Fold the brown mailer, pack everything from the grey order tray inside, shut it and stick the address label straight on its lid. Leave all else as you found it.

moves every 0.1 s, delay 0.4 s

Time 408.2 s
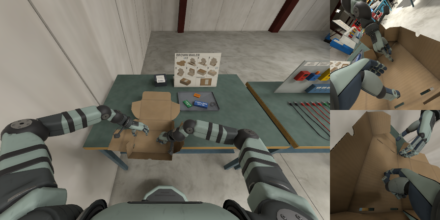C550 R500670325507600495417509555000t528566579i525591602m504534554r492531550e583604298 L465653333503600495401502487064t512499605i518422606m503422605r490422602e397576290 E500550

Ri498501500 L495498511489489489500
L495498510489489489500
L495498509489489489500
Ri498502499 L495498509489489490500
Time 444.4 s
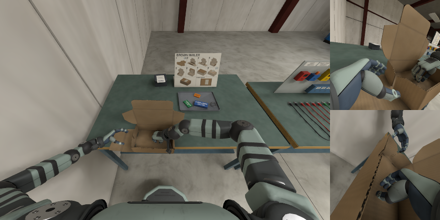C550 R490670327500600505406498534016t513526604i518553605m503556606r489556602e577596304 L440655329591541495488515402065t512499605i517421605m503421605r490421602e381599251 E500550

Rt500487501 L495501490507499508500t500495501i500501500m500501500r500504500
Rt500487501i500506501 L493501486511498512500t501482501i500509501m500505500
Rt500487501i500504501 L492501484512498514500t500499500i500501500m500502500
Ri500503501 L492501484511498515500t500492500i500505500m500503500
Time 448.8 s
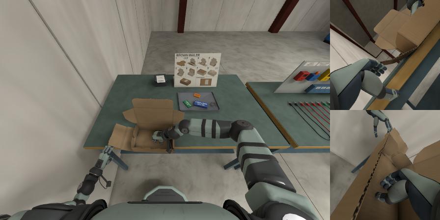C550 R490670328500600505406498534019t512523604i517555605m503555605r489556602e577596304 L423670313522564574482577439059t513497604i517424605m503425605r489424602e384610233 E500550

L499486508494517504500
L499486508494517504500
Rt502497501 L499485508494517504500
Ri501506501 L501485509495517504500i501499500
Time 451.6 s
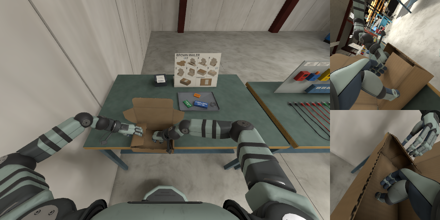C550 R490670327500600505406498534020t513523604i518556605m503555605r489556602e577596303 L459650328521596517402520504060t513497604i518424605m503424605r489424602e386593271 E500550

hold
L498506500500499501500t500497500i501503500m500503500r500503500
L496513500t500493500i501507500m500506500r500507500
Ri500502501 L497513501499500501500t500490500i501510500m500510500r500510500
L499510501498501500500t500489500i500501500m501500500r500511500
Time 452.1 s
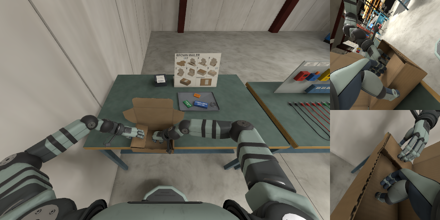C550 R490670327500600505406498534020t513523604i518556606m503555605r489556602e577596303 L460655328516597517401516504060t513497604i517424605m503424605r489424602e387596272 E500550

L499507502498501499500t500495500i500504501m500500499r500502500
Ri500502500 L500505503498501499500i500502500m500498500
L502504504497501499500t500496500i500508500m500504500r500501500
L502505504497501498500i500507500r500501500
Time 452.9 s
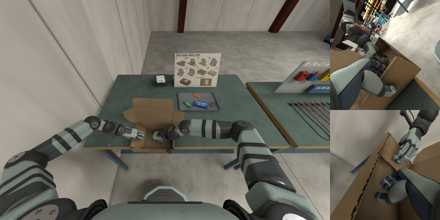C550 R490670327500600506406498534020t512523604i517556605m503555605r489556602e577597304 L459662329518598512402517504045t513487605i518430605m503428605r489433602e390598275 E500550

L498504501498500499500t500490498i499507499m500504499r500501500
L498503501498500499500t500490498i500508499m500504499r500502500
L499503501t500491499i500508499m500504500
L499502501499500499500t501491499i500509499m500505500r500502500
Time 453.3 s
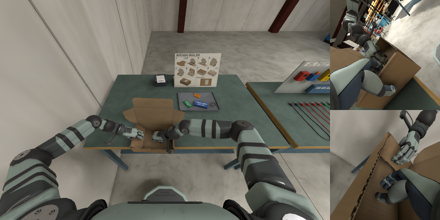C550 R490670327500600505406498534020t512523604i517556605m503555605r489556602e577596304 L459663330521597509402521504039t513485604i518433606m504433605r490435602e391599276 E500550

Ri501501501 L499501501t501490498i499509498m500505499r500502500
L499501501499501500500t501489498i499509498m500505499r500502500
L500501500t501488497i499509498m500505499r500502500
R504509497i500501500 Lt500491498r500502500
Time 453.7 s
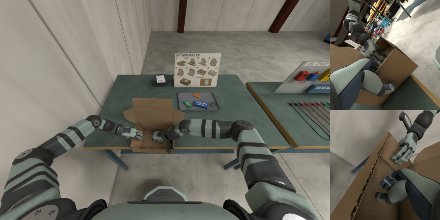C550 R490670327500600505406498534020t512523604i518556605m503555605r489556602e577596303 L457665330522597506402522503029t513479603i518437605m504436605r490436602e392599277 E500550

Rt502500501 Lt500495499i500506499m500502500
Lt499499500i500504500m500501500
L501500500t500497500r500501500
Rt502499500 Lt501485495i500511497m500505499r500503499
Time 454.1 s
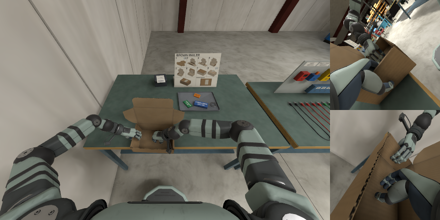C550 R490670327500600505406498534020t513522605i518555606m503555605r489556602e577596303 L456665330522597504403522504020t513474603i517441604m504440604r490438602e392599277 E500550

Lt501482494i500512496
L500501500t501480493i500514496m500507498r500503499
Li499515496m500507498
Lt502479492m500508498
L500500500t502478492i499516495r500503500
Ri500499500 L499501500t502477491i499517495
L499501500t502475490i499519494m500510497
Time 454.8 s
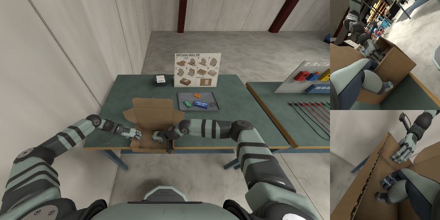C550 R490670327500600505406498534020t513523604i518556605m503555605r489556602e577596303 L456665330522597504403522504019t513473603i518442605m504441605r490441602e392599278 E500550

L499501500500499500500t502475489r500504499
L499500500t502474489i500520493r500505499
L498499500t503473487i500521492m501511496
L498497500
L497495500t503472486i499522492r501506499
Ri500498500 L497494500
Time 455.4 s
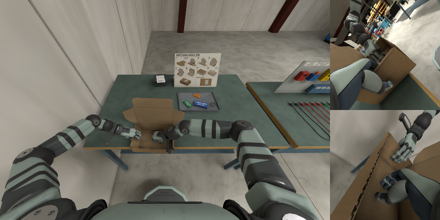C550 R490670327500600505406498534020t513523604i518556605m503555605r489556602e577596303 L456665330523597505403523504018t513473603i517443605m503442605r489441602e392599277 E500550

L497492500t503470485i499523491m500513496r501506498
L497491501t504470484i500522491r500506498
L498492501t504470483i501522490m500511496
L501493501t504473485i501520491m500509497r500502500
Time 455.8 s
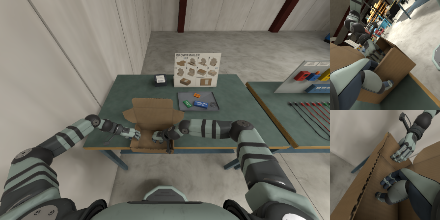C550 R490670327500600505406498534020t513523604i518556605m503555605r489556602e577596303 L455665330522597504403522503014t513471603i517445605m504443605r489443602e391599277 E500550

Lt502472484i496519491r500502500
Rt502501500 Li500520491
L500495501t503471483i500521490m501510495r500503499
Ri499500501
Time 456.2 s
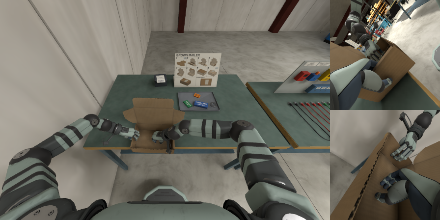C550 R490669327499600505406498534021t513522605i518555605m503555605r489556602e577596303 L455664330522597504403522503004t514466602i519450604m503449604r490447601e391598276 E500550

Rt502502500i499501501 L500497501
L500501501500500499500
L500505500500500498500
Rt502502500i500501500 L500508499e503508500
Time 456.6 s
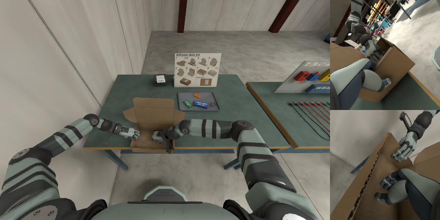C550 R490669327499600505406497534021t513522605i518555605m503555605r489556602e577596303 L455663330522597504403522503003t513466602i516450604m503449604r489447601e391598276 E500550

L500510499500500499500
L500514499500500499500
Rt503501500i501500500 L500516499
Rt503500500i501499500 L500516499t505469481m500510496
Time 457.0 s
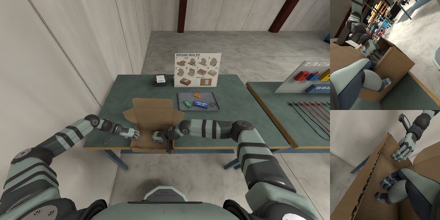C550 R490670327499600505406497534020t512523604i517555606m503555605r489556602e578597303 L455665330524597504403524504003t513466602i516451604m504449604r489447601e392598277 E500550

L500514499
L501508499
Ri501498500 L501503499498499500500
Rt503500501 L501502499
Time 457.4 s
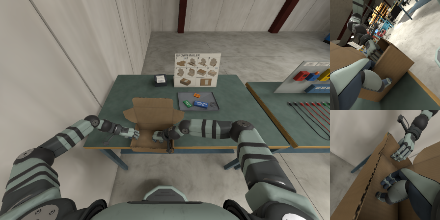C550 R490670328500600506406498534019t512524604i517557605m503555605r489556602e577597305 L454665332527596506404526504003t513465602i516450604m504449604r489447601e392600278 E500550

hold
hold
hold
R505494497t502499500
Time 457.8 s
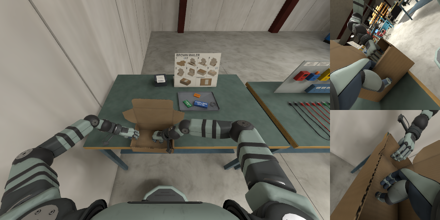C550 R490669328499600506406498534020t513523604i518556605m503555605r489556602e577596304 L454665331526596505404526504003t513465602i516450604m503449604r489447601e392599277 E500550

R507477497t502498500m500501500r500501500e508487501
R511462500t499495500i500504500m500505500r500504500e515480500
R518459499t498495500i499505500r500505500e520476498
R523460498e523477495
R526466498501497501500e527479491
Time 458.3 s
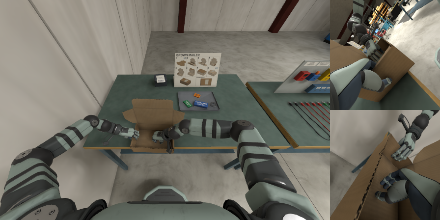C550 R491669326501600505406499534019t515524605i518556606m503555605r489556602e578595303 L454665330526596505404526504003t513465602i516450604m503449604r489447601e392599276 E500550

R526481499503491502500i500501500
R526495499505486503500
R527501499505485504500
R526503499505485504500
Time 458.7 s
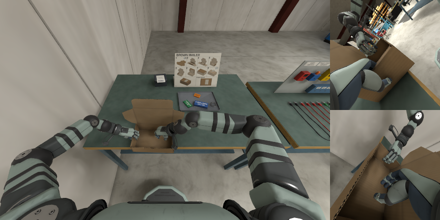C550 R498652326501600505406499534028t514519605i518559606m503560605r489561602e586586302 L454665330526596505404526504003t513465602i516450605m503449604r489447601e392599276 E500550

R521510499503488503500
R515518499502493501500
R508523500
R503523499e497516499
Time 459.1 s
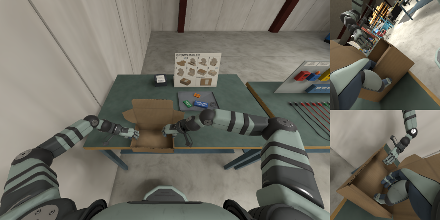C550 R509647326495599512402493516029t513518605i518560606m503560605r489561602e599583295 L454665330526596505404526504003t513465602i516450605m503449604r489447601e391599276 E500550

R500514499e498512499
Re499504500
hold
hold
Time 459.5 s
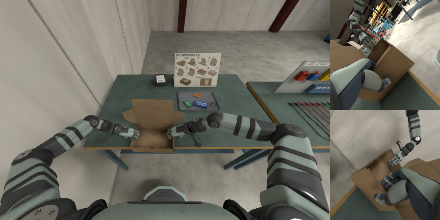C550 R516654326491598515401490504030t513518605i518560606m503560605r489561602e603585291 L454665330526596505404526503003t513465602i516450605m503449604r489447601e391599276 E500550

Rt499503500i500497500m500498500r500498500
Rt499506500i500494500m500494500r500494500
hold
Rt500506500i500494500m500494500r500494500
Rt500505500i500494500m500494500r500494500
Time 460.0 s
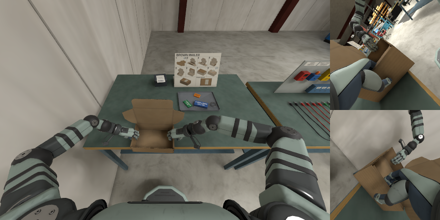C550 R516658326491598515401490504029t513518605i518560606m503560605r489561602e603588291 L454665330526596505404526503003t513465602i516450605m503449604r489447601e391599276 E500550

Rt500505500i500498500m500499500r500494500
Rt500506499r500499499
Rt500506500m500501499
hold
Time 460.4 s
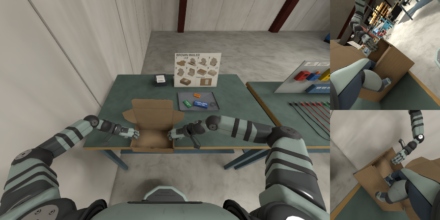C550 R515657326491598515401490504017t512525605i518554606m503555606r489555603e603588291 L454665330526596505404526504003t513465602i516450605m503449604r489447601e391599276 E500550

Rt500504500
Rt500505500
Rt500505498i500495498m500498499
Rt501511495i500490497m500495498
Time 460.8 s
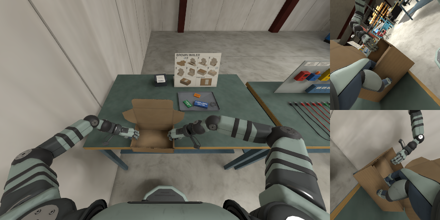C550 R515657326491598515401490504011t513531605i518554606m503555606r489554602e602588291 L454665330526596505404526504003t513465602i516450605m503449604r489447601e391599276 E500550

Rt502518491i499486495m500493497r501497499
Rt502518491
hold
Rm501494498
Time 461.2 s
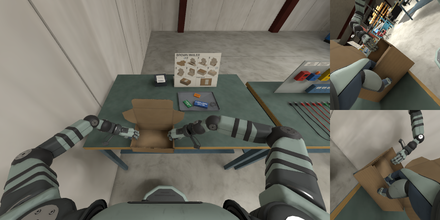C550 R516658326491599515401490504007t513534605i518554606m503555605r489555602e603588291 L454665330526596505404526504003t513465602i516450605m503449604r489447601e391599276 E500550

hold
Rr500497499
B500500501
B501495508
B504486521
B508476536
B512467549
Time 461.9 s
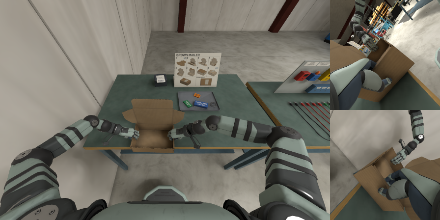C550 R516658326491598515401490504005t512536603i517553605m503553605r490554602e603588291 L454665330526596505404526504003t513465602i516450605m503449604r489447601e391599276 E500550

B514461558
B516456566
B517453571
B518453571
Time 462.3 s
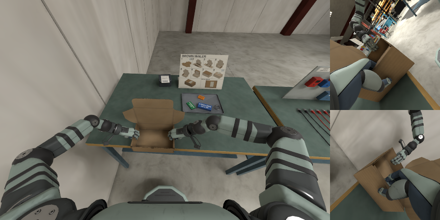C550 R516657326491598515401490504004t512535603i517552605m504553605r489554602e603588289 L455665331527596505404527504003t513465602i516450605m503449605r489447601e392599278 E500550

Lm501512495 B517454568
B515459562
B513464554
R498499498500500500500 B510472542
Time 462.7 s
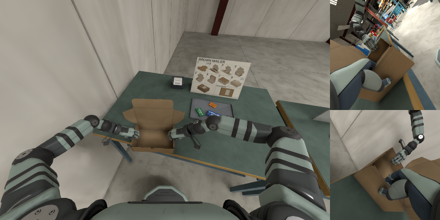C550 R516658326491598515401490504005t512535603i517552605m504553605r489554602e601588287 L454665331526596505404526504003t513465602i516450605m503449605r489447601e390599279 E500550

Rt503517493 B506481529
B503491514
R497499498
hold
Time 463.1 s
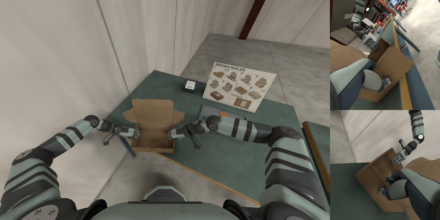C550 R515658326491598515401490504005t512535603i517552605m504553605r489554602e601588288 L454665330526596505404526503003t512465602i516450605m503449605r489447601e390599277 E500550

hold
hold
hold
R510500509500499500500 L510500508500499500500
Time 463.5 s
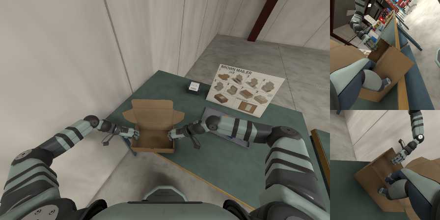C550 R515658326491599514401490504005t513535604i517552605m504553605r490554601e602588291 L454665330526596505404526504003t512465602i516450605m503449605r489447601e391599275 E500550

R519499519 L518500516
R523499524500499500500 L522500520500499500500
R523500523500499500500 L523500520500498500500
R523500523500499500500 L522501519
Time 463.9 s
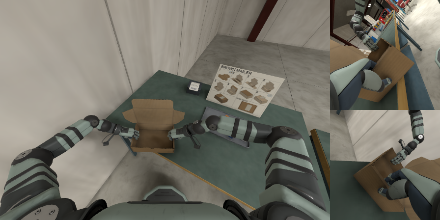C550 R516658326491599514401490504005t513535604i517552605m504553605r490554601e602588291 L455665331526596505404526503003t513465602i516450605m503449605r489447601e391599276 E500550

R520499520500498500500 L520501517500498500500
R512499512 L512501510
hold
hold
